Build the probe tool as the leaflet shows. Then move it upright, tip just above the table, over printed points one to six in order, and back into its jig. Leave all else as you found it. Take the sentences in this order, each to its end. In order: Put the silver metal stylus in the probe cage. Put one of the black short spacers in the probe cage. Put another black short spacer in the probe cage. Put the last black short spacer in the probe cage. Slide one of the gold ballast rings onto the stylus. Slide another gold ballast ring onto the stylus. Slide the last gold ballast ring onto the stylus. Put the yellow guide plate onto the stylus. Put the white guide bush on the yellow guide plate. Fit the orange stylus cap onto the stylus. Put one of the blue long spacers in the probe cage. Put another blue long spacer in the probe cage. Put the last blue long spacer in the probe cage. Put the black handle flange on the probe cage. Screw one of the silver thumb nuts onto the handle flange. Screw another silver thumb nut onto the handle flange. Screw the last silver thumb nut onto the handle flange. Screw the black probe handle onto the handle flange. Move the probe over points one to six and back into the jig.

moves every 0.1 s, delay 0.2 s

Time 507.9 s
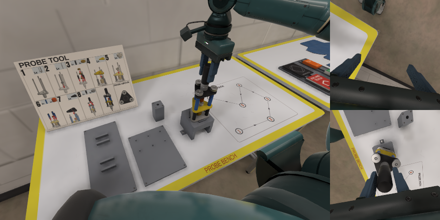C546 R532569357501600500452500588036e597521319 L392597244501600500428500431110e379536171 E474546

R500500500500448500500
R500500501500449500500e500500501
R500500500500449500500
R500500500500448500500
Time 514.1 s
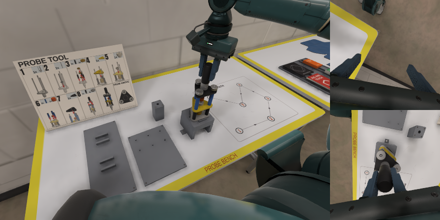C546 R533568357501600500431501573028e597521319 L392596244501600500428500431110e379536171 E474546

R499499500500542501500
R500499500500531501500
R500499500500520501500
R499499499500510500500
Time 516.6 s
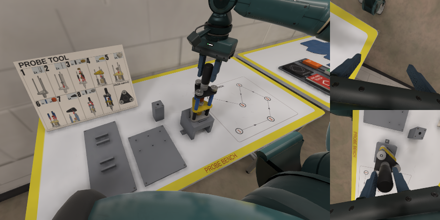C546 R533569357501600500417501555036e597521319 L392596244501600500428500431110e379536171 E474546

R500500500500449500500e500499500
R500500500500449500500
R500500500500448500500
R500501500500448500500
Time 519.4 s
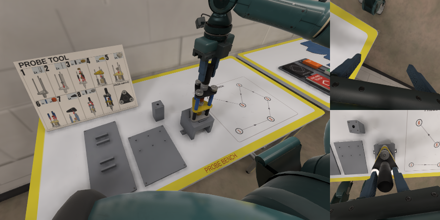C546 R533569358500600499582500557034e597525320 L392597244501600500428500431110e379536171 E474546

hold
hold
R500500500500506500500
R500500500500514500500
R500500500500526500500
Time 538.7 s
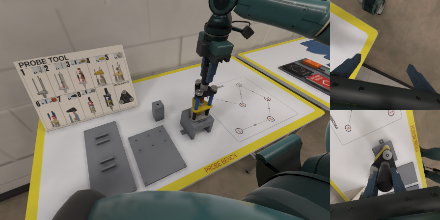C546 R534570358499600501520501402028e598524320 L392597244501600500428500431110e379536171 E474546

R500501499499552500500e499497500
R500501499499551500500
R500501499499551500500
R500500499499552500500
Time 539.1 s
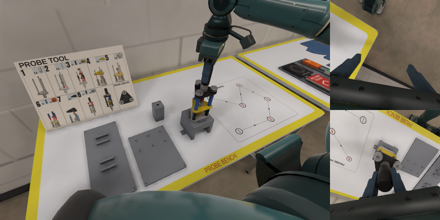C546 R534570357500600501447501415028e598523319 L392597244501600500428500431110e379536171 E474546

R500500500499552500500e499497500
R500500500499552500500
R500500499499552500500
R500500499499551500500
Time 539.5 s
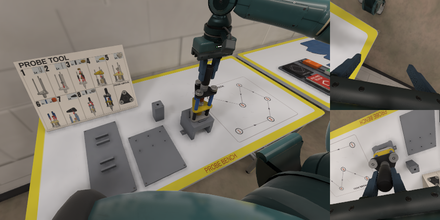C546 R533570357500600501403501476028e597522319 L392597244501600500428500431110e379536171 E474546

R499500499499551500500e500497499
R499500499500552501500
R500499499500552501500
R499499499499551501500
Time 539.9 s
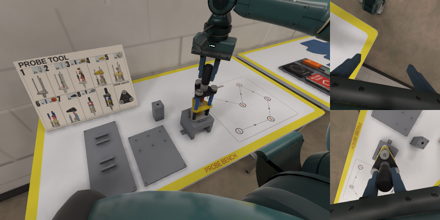C546 R533569357501600500413501550028e597521319 L392596244501600500428500431110e379535171 E474546

R499499499499551500500e500496500
R499499499500548500500
R499499499500542501500
R500499499500531501500
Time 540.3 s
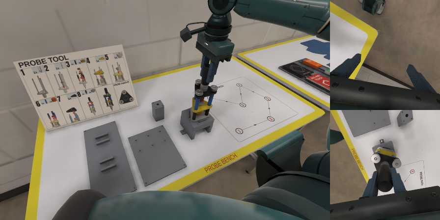C546 R533569357501600500463501593028e597521319 L392596244501600500428500431110e379536171 E474546

R500499499500520500500
R499499500500510500500
hold
hold
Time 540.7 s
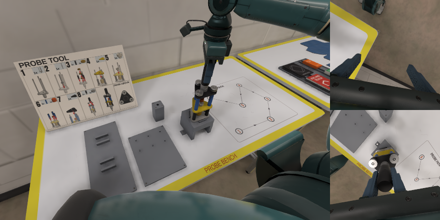C546 R533570357501600500512500599028e597521319 L392597244501600500428500431110e379536171 E474546

hold
R500499499500499501515
R500499499500499501508
R500499500500500500500
hold
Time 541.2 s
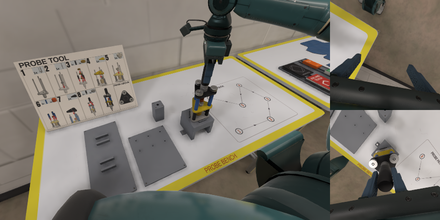C546 R532570357500600499513501599030e597521319 L392597244501600500428500431110e379536171 E474546

R500501500
hold
R500501500500497500500
R500501500500490500500
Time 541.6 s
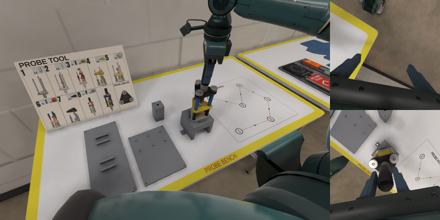C546 R532570357500600499513501599036e597521319 L392597244501600500428500431110e379536171 E474546

R500501500500480500500
R501500500500469500500e500498499
R501500500500459500500
R500500500500453500500
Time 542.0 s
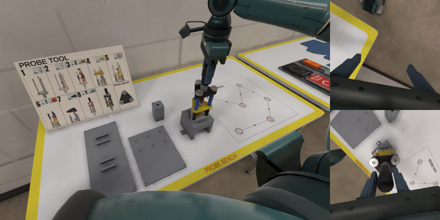C546 R532570357501600499491501600036e597522319 L392597244501600500428500431110e379536171 E474546

R500501500500450500500
R500501500500449500500
R500499500500448500500e500499500
R500499500500448500500
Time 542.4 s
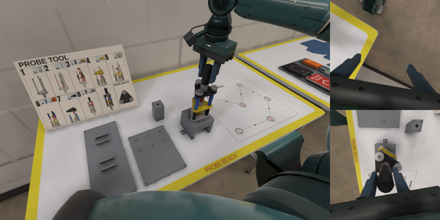C546 R533570357501600500429500570036e598522319 L392596244501600500428500431110e379536171 E474546

R500499500500448500500
R500501500500449500500
R500500500500449500500e500500500
R500500500500448500500
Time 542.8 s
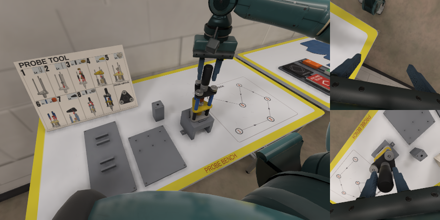C546 R533570357500600501400500501036e598522319 L392597244501600500428500431110e379536171 E474546

R499500500500448500500
R500501500500449500500
R500500501500449500500e499499500
R500500500500448500500
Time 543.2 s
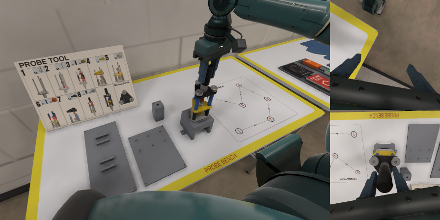C546 R533570357500600501421500438036e598523320 L392597244501600500428500431110e379536171 E474546

R500499500500448500500
R500500500500449500500
R500500500500449500500e500500500
R500500500500448500500
